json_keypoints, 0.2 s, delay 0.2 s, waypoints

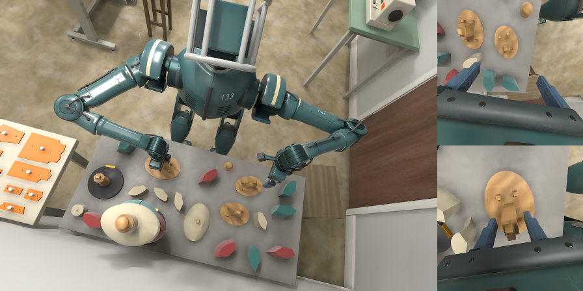R 316 -136 816, -1 0 -100, -100 1 1, 52. L 281 309 993, 0 0 -100, -98 19 0, 110. Base. Camera 567 34 1835, -37 5 -93, -23 96 15
{"right": {"points": [316.8, -135.6, 936.4, 352.1, -136.2, 816.2, 280.1, -135.4, 816.5]}, "left": {"points": [281.0, 308.4, 1112.9, 217.4, 321.2, 992.8, 345.1, 296.4, 993.0]}, "base": [0.0, 0.0, 0.000]}

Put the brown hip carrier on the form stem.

{"right": {"points": [316.4, -135.9, 929.0, 351.9, -135.9, 808.9, 279.9, -136.2, 809.2]}, "left": {"points": [280.6, 308.6, 1112.9, 217.1, 321.4, 992.7, 344.7, 296.6, 993.0]}, "base": [-0.5, 0.3, 0.000]}
